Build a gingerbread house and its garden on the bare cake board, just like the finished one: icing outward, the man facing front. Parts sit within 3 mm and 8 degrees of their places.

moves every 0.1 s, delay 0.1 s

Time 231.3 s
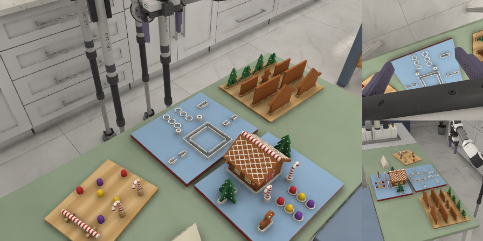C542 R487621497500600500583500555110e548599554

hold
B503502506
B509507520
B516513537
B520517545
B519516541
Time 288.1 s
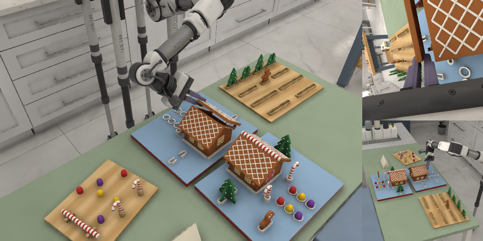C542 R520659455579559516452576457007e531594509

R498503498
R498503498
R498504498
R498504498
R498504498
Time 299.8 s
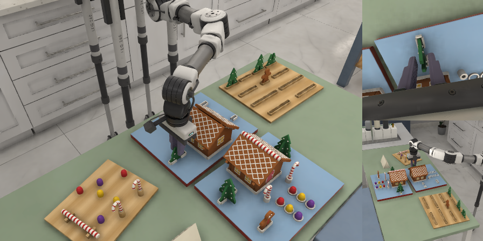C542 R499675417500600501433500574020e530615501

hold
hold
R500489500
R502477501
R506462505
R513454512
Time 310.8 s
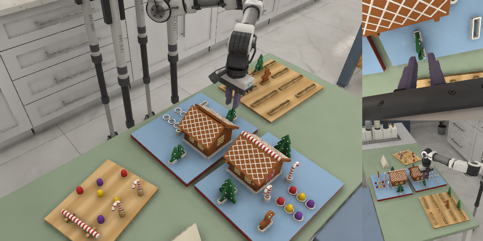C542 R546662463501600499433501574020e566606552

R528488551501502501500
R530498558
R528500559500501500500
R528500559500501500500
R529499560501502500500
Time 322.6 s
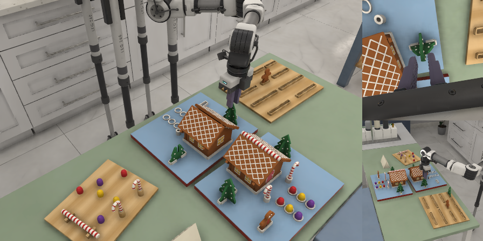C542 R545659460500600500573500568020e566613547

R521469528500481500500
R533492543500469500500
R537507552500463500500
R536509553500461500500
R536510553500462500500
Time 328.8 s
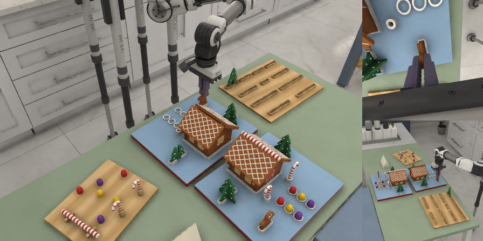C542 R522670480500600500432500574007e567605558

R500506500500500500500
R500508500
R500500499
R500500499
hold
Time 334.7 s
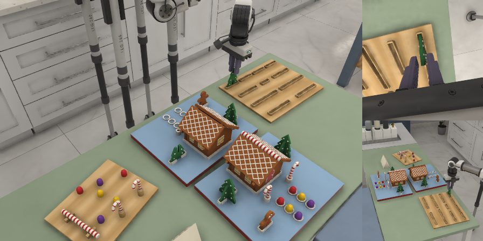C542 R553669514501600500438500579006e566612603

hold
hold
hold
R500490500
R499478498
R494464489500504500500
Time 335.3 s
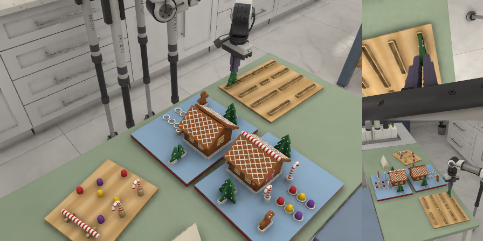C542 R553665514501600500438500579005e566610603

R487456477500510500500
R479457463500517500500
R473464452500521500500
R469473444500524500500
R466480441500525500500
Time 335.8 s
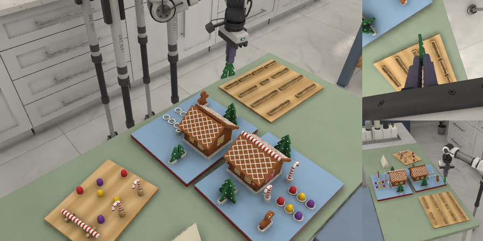C542 R543646495501600500463500593005e567601580

R465484441499526500500
R466486441499526500500
R467486440499526500500
R467485439499526500500
R467486439499527500500
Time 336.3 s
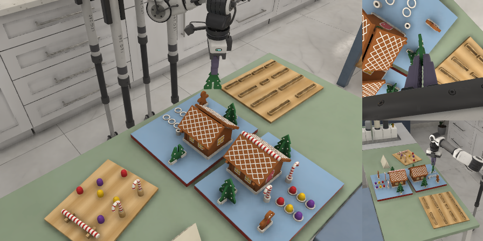C542 R525638464500600500509500600005e561598545

R467488440499526500500
R467487440499526500500
R468487440499526500500
R469493442499527499500
R470505444499526499500
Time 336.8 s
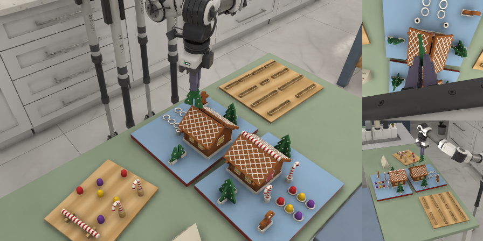C542 R508632434500600500553500585005e540598515

R473524449499523499500
R479540456499518500500
R488544471499511500500
R496538486499505500500
R501524496
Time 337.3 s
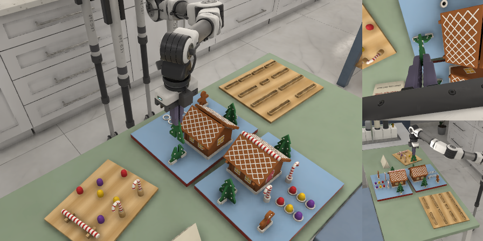C542 R499648416500600500574500567005e525608500

R502513499
R501505500
hold
hold
R500500500
hold
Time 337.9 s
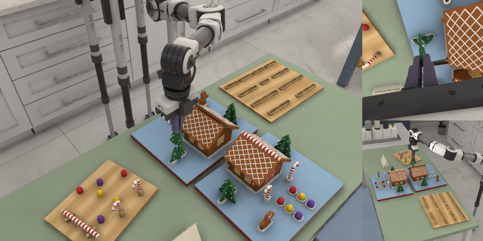C542 R499651416500600499574501567005e527609501

R500501502
R500503504
R500505503
R500505502
R500506501
R500506500
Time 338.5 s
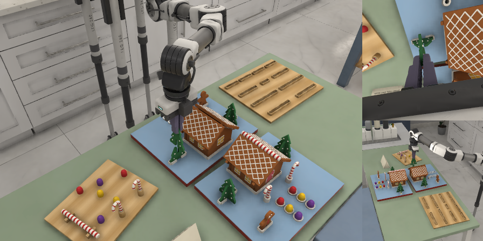C542 R499653417500600499574501567005e528610501

R500506500
R500505500500500499500
R501505500
R500506500
R500506499
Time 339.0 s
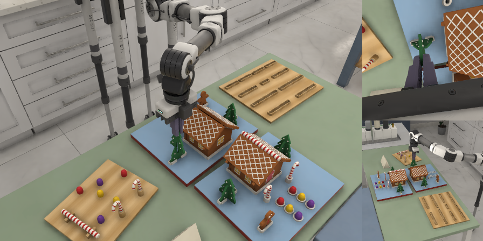C542 R499656417501600499574500568005e529611501

R500505499
R500505500
R499506500
R499507500
R499506500
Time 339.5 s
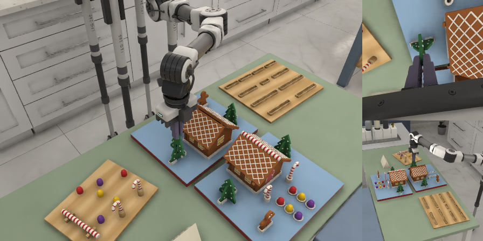C542 R499659417501600499574500568005e529613501

R501505500
R501505500
R501506500
R500506500
R500506500
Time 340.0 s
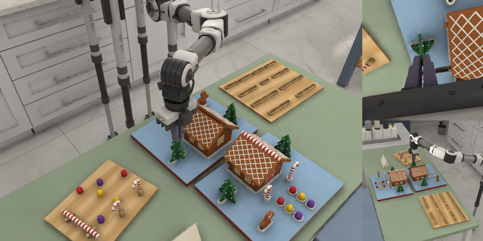C542 R499662417501600499574500568005e530614501

R499505501
R500505501
R500506500
R501506500
R500506500
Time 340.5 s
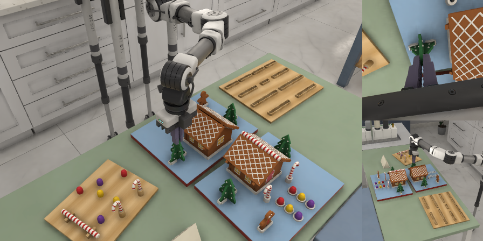C542 R499665417501600499574500568005e530616501

R500505500
R500505500
hold
R501501500
hold
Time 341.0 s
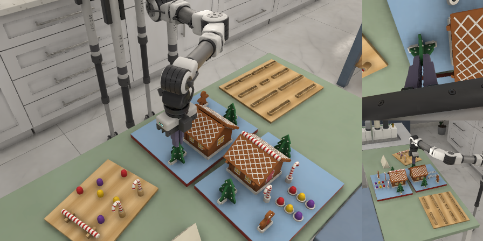C542 R499667417501600499574500568005e530617501

hold
hold
R500500500500500500515
hold
hold
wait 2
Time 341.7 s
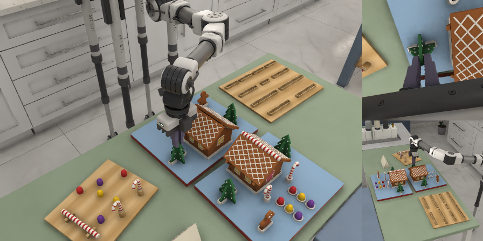C542 R499667417501600499574500568020e531617501

hold
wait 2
R500493501
R501483501
R502470504500499500500
R505461507
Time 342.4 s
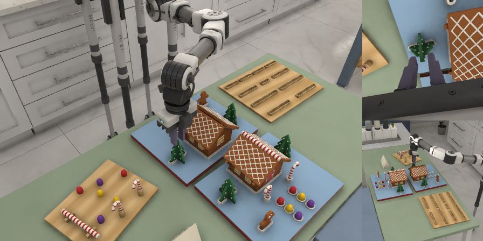C542 R500661418501600499573500568020e530614502

R511459510500497501500
R517463513501495501500
R515473512501495500500
R510482508500496500500
R505492504
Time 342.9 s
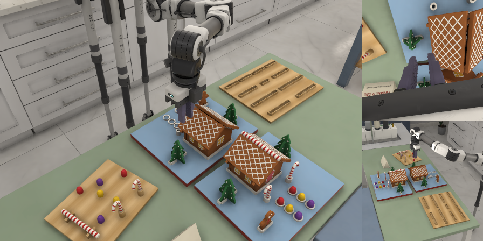C542 R506644423500600499569500573020e534606506

R502497501
hold
hold
B500499500
B501495500
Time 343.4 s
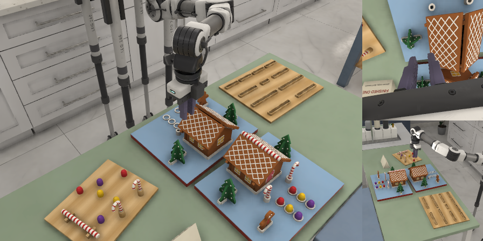C542 R506644423500600499568501573020e534605507

B501489500
B502483500
B502477499
R500500500 B503472499
B503468499
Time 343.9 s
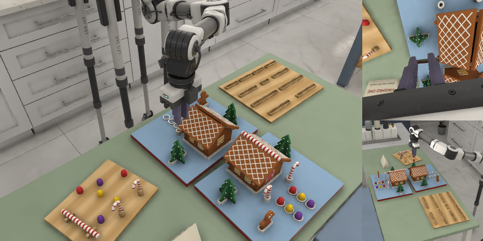C542 R500644416500600499569501573020e528605500

B504464499
B504461499
B504458499
B504456499
B505455499
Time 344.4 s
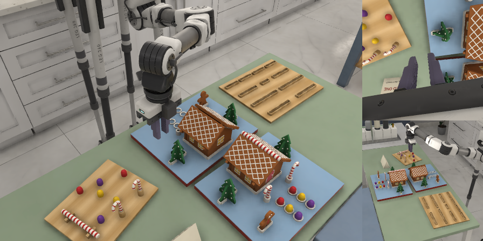C542 R485644402500600499569501573020e513605485

B505455499
B505455498
B504456498
B504459499
B504462499
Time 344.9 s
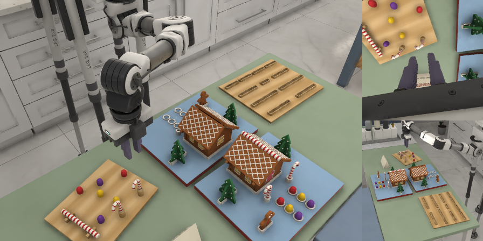C542 R468644385500600500569500572020e497605468

B504466499
B503470499
B503474500
B502479500
B502485500
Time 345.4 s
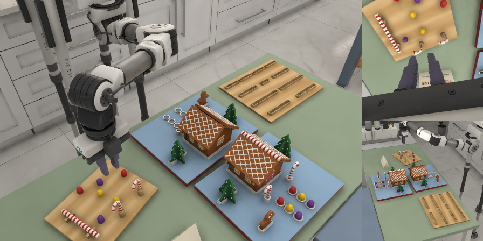C542 R458644374500600500569500572020e487605457

B501491499
hold
hold
hold
hold
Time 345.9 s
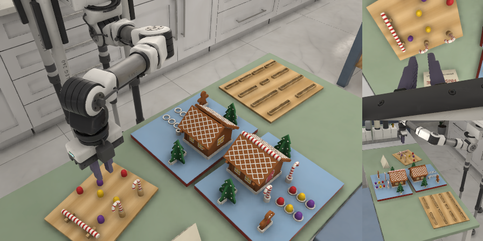C542 R456644372500600499569501572020e485605455

hold
R502499496500497500524
R506501493501493499500
R511518488501489499500
R513537487501487498500
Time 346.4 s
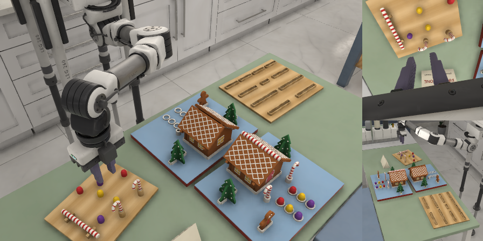C542 R458646369501600500563499578041e483606454

R510542490501490499500
R504534496501495499500
R500521499
R500512499
R500506499
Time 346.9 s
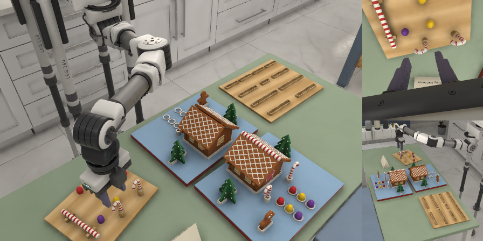C542 R461661367502600502555497583044e483613452

hold
hold
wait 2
R498507500500501501500
R497516500
R498525500
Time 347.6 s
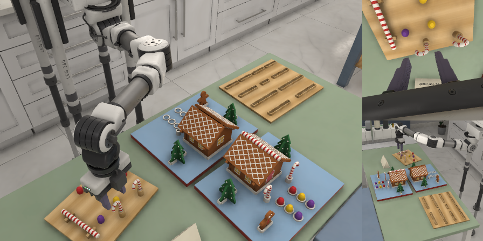C542 R460664367501600502556498583044e484615452

R501527500
R501522500
R501513500
R499506500
hold
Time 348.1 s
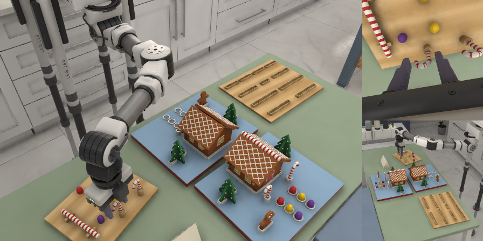C542 R460673367501600502556498583044e485619452

hold
hold
R500500500499500500460
R500500500499500500460
R500500500500500500460
hold
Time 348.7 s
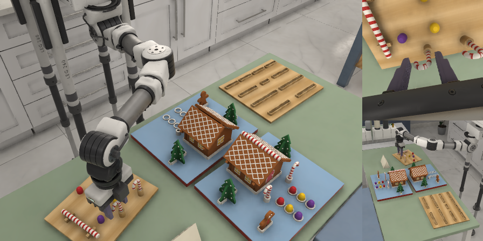C542 R460673367501600501556499583036e485619452

R500500500500500500464
hold
hold
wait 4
R500499500500500501500
R500497501499500501500
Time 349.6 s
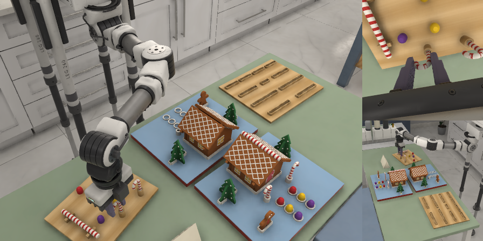C542 R460673367501600501556499583029e486619452

R500492501
R500488500
R500490500
hold
hold
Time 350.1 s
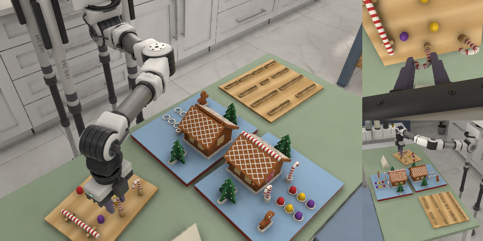C542 R460670367500600500556500583029e486618453

hold
R499490500
R499478501
R501463506500501500500
R506456513
R516457527500503501500
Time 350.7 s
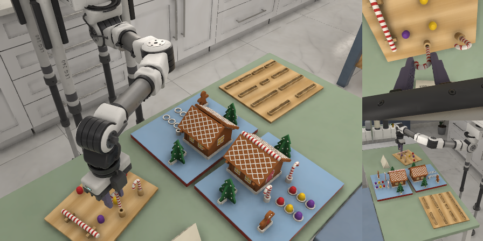C542 R460659368500600500557500582029e487611455

R524466540500504501500
R529479551500505500500
R529488556501505500500
R528494559501505500500
R527494560501505501500
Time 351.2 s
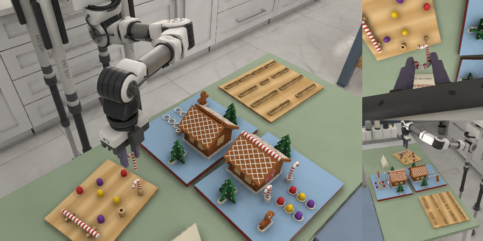C542 R473646391500600499563501578029e506605477

R527494560501505500500
R527493559501505500500
R527493558501505500500e520496557
R527495557501505501500e515490562
R527505557501505501500e512496563
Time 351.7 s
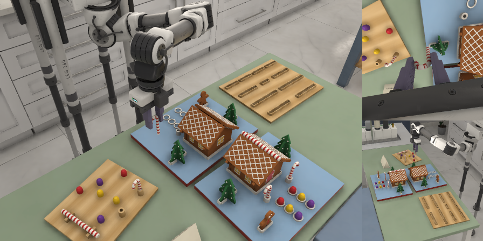C542 R486643420500600499569500572029e518603506

R526517555501505500500
R521534543501504500500
R515544530
R508544515
R503534505
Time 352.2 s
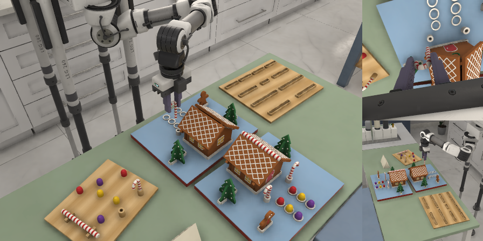C542 R497656442500600500574500568029e522612528

R501520500500501500500
R500511499
hold
hold
hold
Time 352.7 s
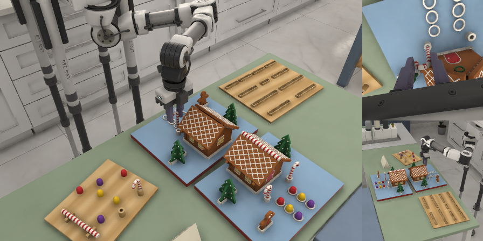C542 R497664442500600500574500567029e523615528

R501500500
R502502499500499500500
R503504499499499500500
R502505499499499500500
R501506500
R500506500
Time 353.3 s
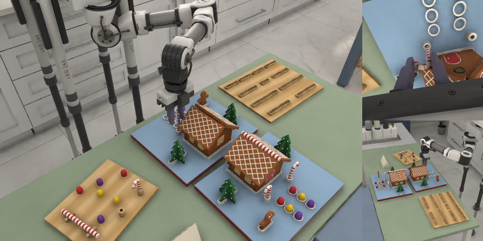C542 R498666442500600499573501568029e523616528

R500506500
R500506500
R501508500
R501508500
R501506500
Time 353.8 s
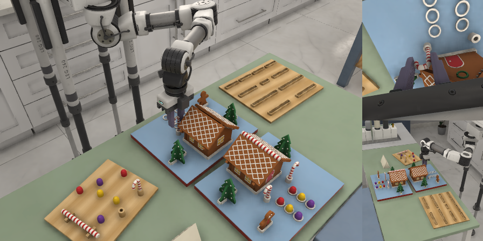C542 R498670442500600499573501568029e523618529

R501505500
R501505500
R501504500
hold
hold
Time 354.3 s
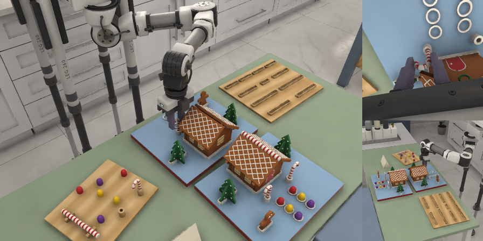C542 R498671442499600499573501568029e523619529

R500500500500500500500
hold
hold
hold
R500500500500500500515
R500500500500500500513
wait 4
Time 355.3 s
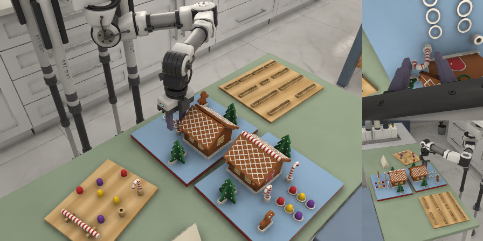C542 R498671442499600499573501568042e523619529

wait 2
R500490500
R500478500500500499500
R498461499
R493453495
R479468481
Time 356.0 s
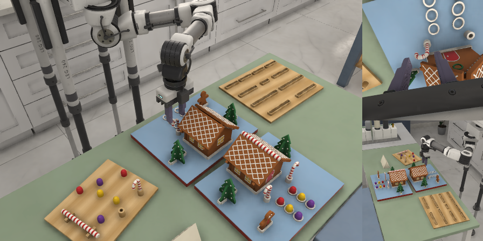C542 R497658441500600499573501568042e522612527

R464493466
R457514457501501500500
R457522456
R458524457500501500500
R459523457
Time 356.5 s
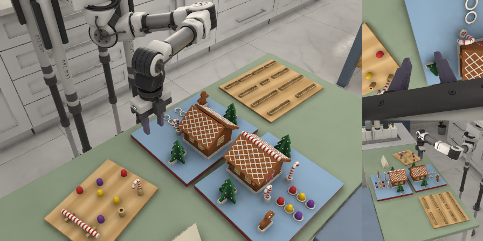C542 R477662422500600500574500567042e519610501

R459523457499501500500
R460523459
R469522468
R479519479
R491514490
